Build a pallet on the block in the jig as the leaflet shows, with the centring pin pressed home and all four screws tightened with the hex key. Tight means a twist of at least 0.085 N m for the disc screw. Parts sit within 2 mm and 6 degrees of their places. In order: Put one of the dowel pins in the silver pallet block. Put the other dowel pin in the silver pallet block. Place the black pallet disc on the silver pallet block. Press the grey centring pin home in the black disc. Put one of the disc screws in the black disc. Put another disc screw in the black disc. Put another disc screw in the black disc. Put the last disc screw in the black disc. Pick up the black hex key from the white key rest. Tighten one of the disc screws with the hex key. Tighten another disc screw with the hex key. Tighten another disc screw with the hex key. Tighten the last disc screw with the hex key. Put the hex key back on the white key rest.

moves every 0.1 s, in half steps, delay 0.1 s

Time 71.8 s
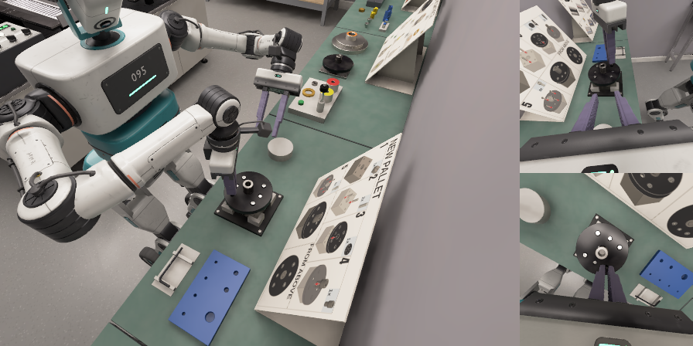C552 R483644353500600499493499400008e426586305 L505634393475562425405500532040e495627505

hold
R500500500
R500504500
R500508500
R500512500
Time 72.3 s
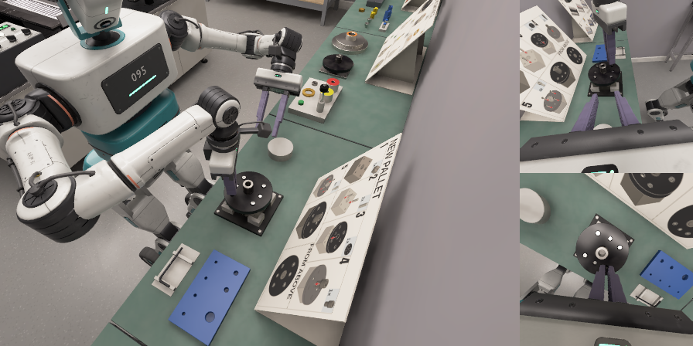C552 R483644353500600499493499400008e425586305 L505634393475561425405500532040e495627505

R500512500
R500512500
R500510500
R500510500
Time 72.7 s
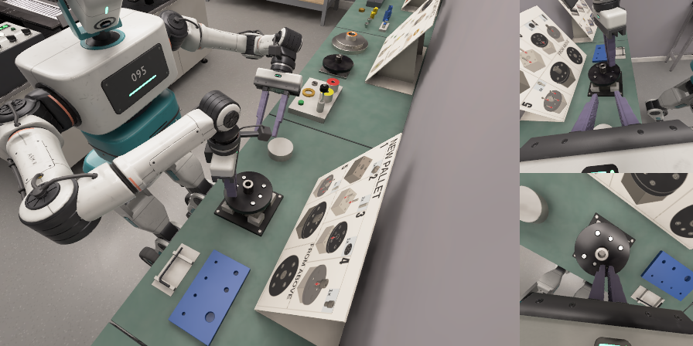C552 R483647353500600499493499400008e426588305 L505634393475561425405500532040e495627505

R500510500
hold
hold
hold
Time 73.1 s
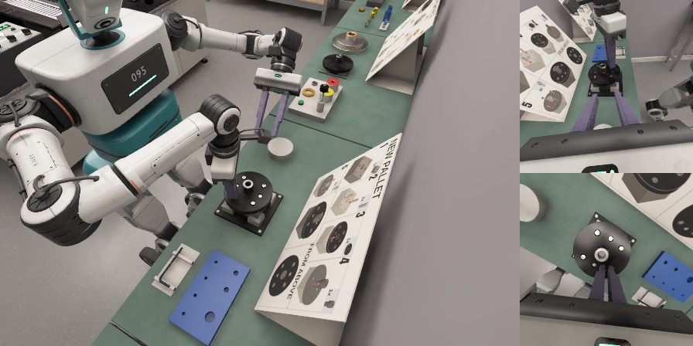C552 R483649353500600500493500400008e425588305 L505634393475561425405500532040e495627505

R500500500500498500514
hold
hold
hold
hold
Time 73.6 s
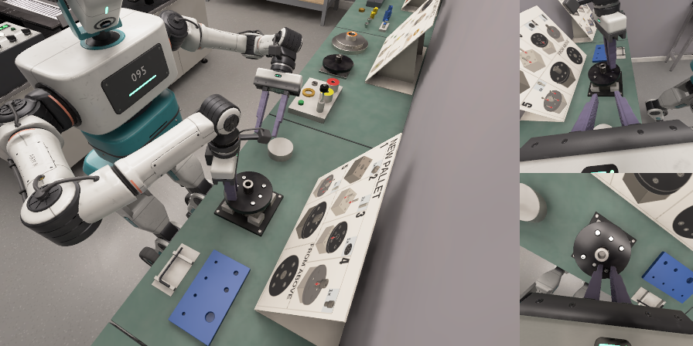C552 R483649353500600499494499400022e425588305 L505634393475561425405500532040e495627505

hold
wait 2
R498470496 L474498481503502500500
R494442492503502500500 L448494459503504500500
R478432476513508495500 L429490444504506498500
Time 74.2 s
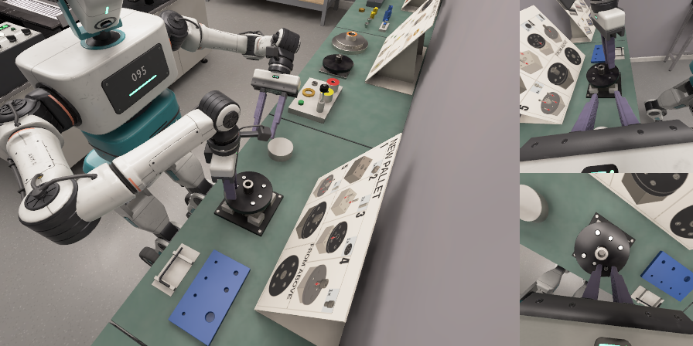C552 R483646353500600499494499400022e425587305 L503634392475562426405500532040e495627503

R461440460524514492500 L419490437504506498500
R449444449531516491500 L416492428504506498500
R446448446532516492500 L422494426504506498500
R446450446532516492500 L427498423506506497500
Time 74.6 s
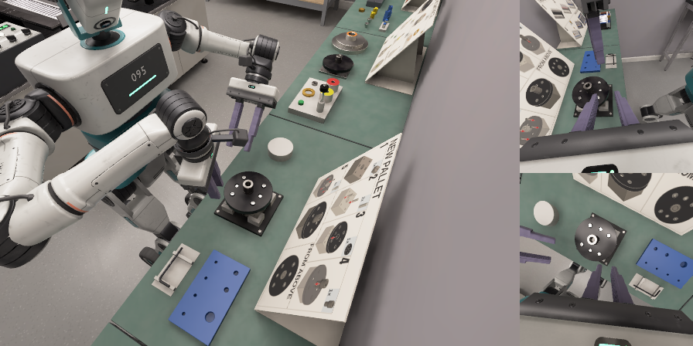C552 R474631343507598518485518403022e411586296 L484631376472565430407500537040e500627490

R448448445532516492500 L432500418504508496500
R448448445531518494500 L437504412503508497500
R448446445531518494503 L441506411503506500500
R448446445532516492500 L448510409504506498500
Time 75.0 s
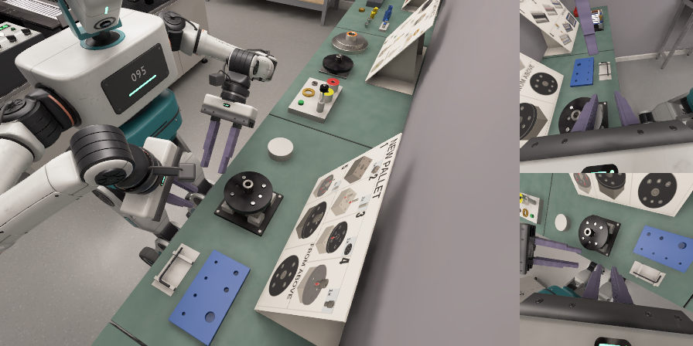C552 R462620331517591539474542413022e387589288 L469632358469568434409500542040e503626468

R448446445532516492500 L450516408503506497500
R449448443530516492500 L452524408501504499500e472502407
R453450447528514494500 L455534411501504499500
R462458458524512495500 L457548415
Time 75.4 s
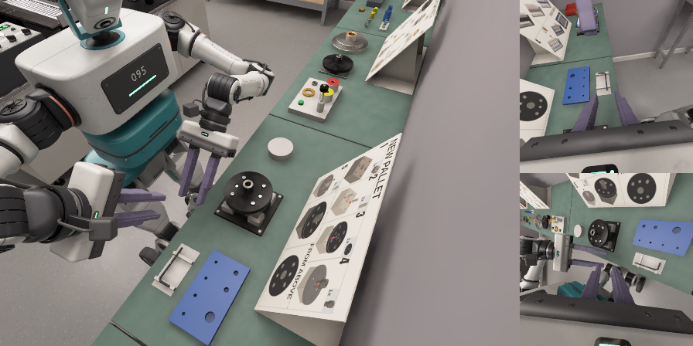C552 R451608319529578556468563429025e368592287 L458636338467571437411500546040e500624446

R474470470517508497500 L460556418
R485486483507504498500 L463562423
L466562429
R500500500500500500500 L473552444
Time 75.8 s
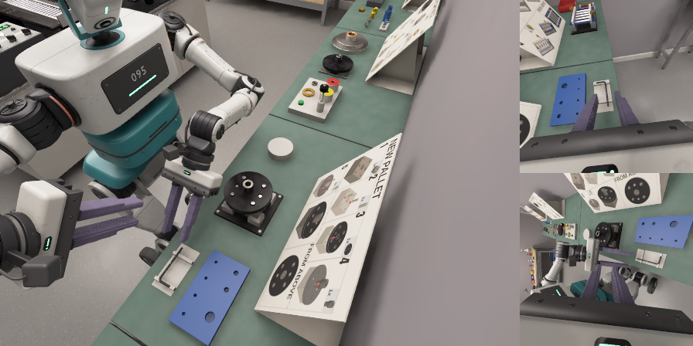C552 R446602314534571562466571438025e360593288 L449649320467571438412500547040e491626432

L482538458
L492522479
L498508493
hold
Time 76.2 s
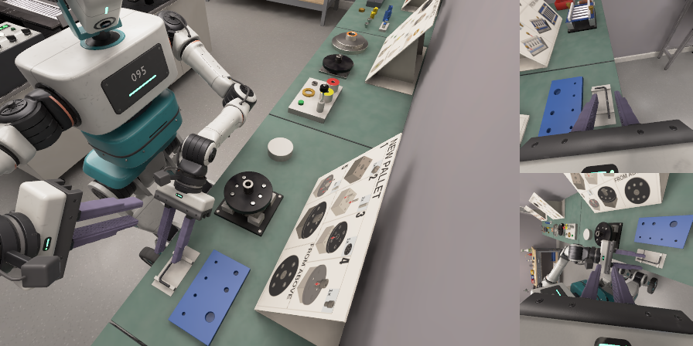C552 R446602314534571562466571438025e360593288 L445656313467571438412500547040e485628425

hold
hold
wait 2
L500518500501500501489
L500536500501500501478
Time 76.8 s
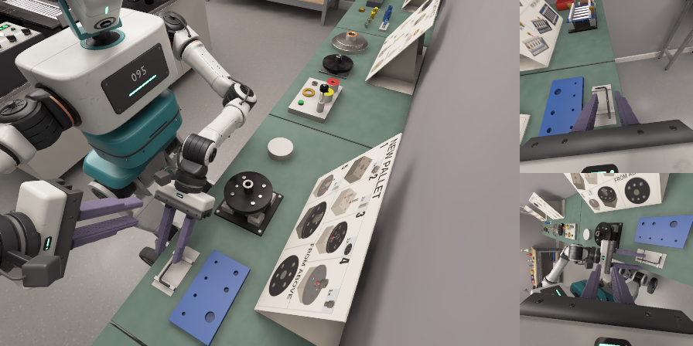C552 R446602314534571562466571438025e360593288 L446656313467571437411500547040e485628425

L500542500
L501536499
L500522500
hold
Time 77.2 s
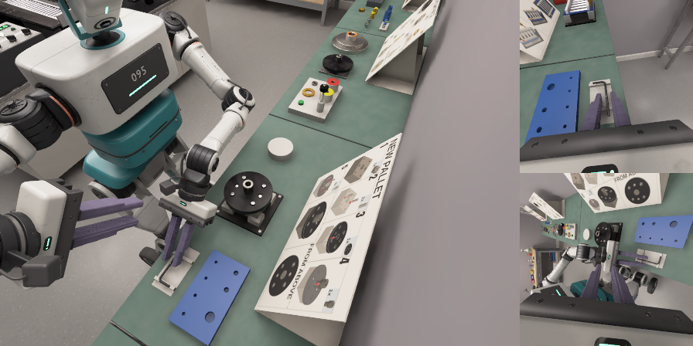C552 R446602314534571562466571438025e360593288 L446664313467571438411499547018e484632426

hold
L501500499500500500482
hold
L500498500
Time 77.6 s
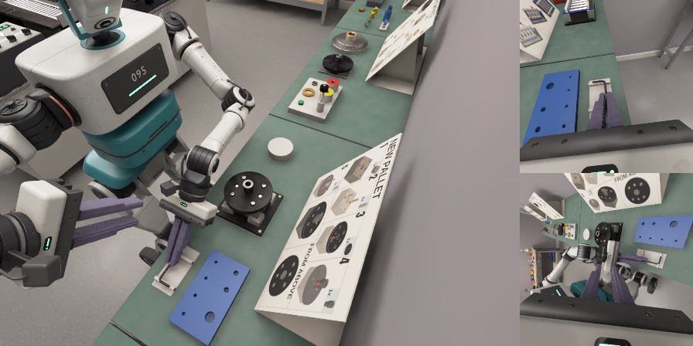C552 R446602314534571562466571438025e360593288 L446664313467571438411499547005e484632426

hold
hold
hold
R500502503 L501480501
R503506506 L503458506496500502500
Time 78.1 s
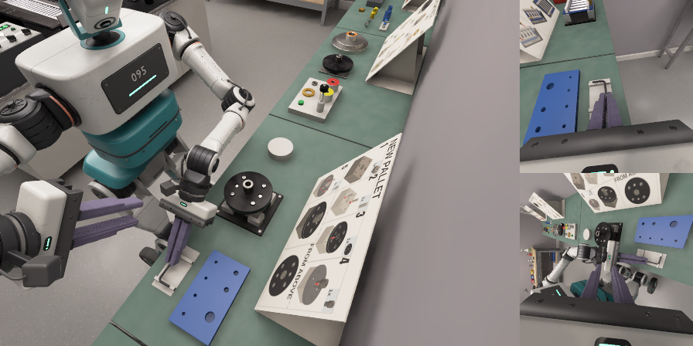C552 R446602314534571562466571438025e360593288 L446664313467571438411499547005e484632426

R504508507 L507446513485500507500
R504508507 L510444518475500515500
R503508508 L512440522469502518500
R503508508 L513436527466502518500
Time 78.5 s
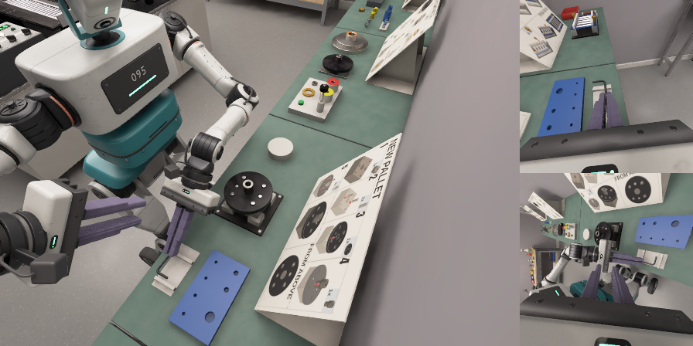C552 R446604315534571562466571438025e360593288 L447654315464562431411500546005e487633432

R504510507 L512434528466502518500e502546562
R504510507 L515434528465500519500
R504508507 L515434528465500519500
R504506507 L516434529466502518500
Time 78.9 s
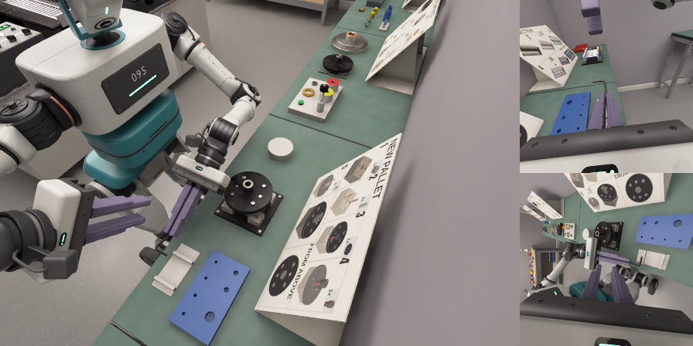C552 R447606317534571562466570438025e360594288 L450639321456537418412499547005e488643445

R503506506 L516436529466502518500
R502506504 L515440528468502516500
R502504504 L512450522473500513500
R502504504 L509462517480500512500
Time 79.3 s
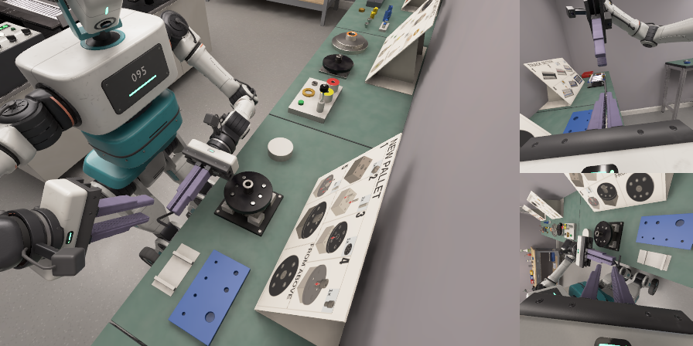C552 R448607318534571562466571438025e360594288 L454625328452511413412500548005e485650455

L504480510
hold
hold
L499500499
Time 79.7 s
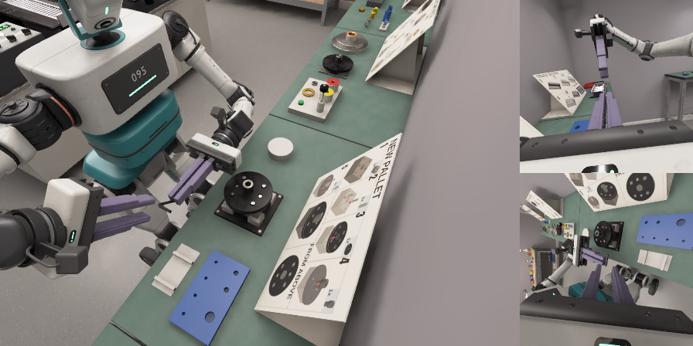C552 R448608318534571562466571438025e359594288 L455620330452501412412499548005e483653457

hold
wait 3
R507514513501500501497
R513528527501500501495
R516534532
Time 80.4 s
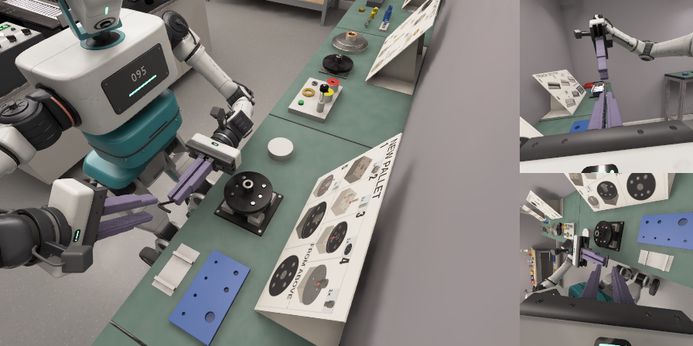C552 R449610320533571562466571438025e360594288 L455620330452501412412499548005e483653457

R518534531500500500496
R515532528
R512528525
R507516515
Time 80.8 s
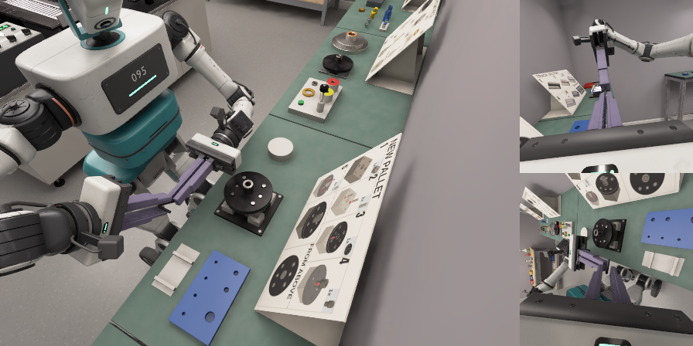C552 R453617327533571562466571438018e360596288 L455620330452501412412499548005e483653457

hold
hold
R500498500501500499482
hold
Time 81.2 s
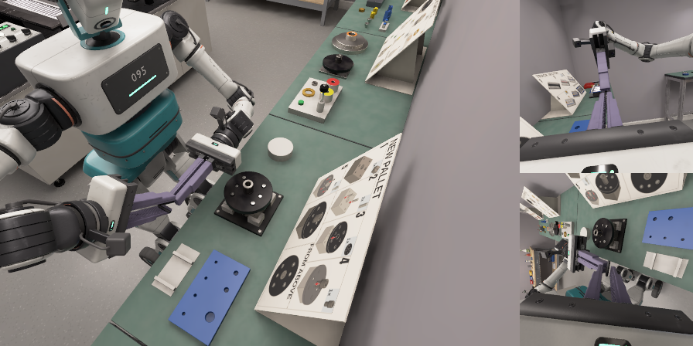C552 R453618328533571562466571438018e360596288 L455620330452501412412499548005e483653457

R500500500500500500500
hold
hold
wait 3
L500500500500500500525
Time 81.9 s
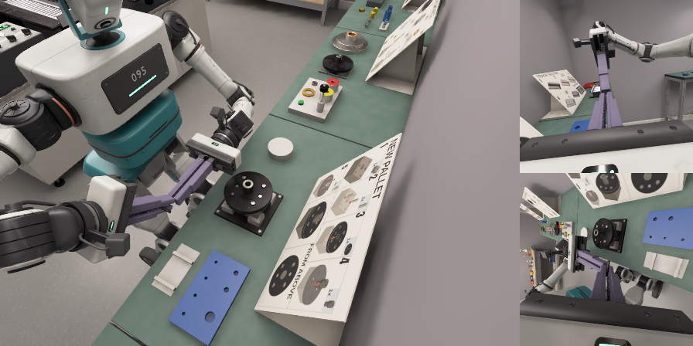C552 R453618328533570563466571438004e360596288 L455620330452500412412499548005e483653457

hold
hold
hold
hold
hold
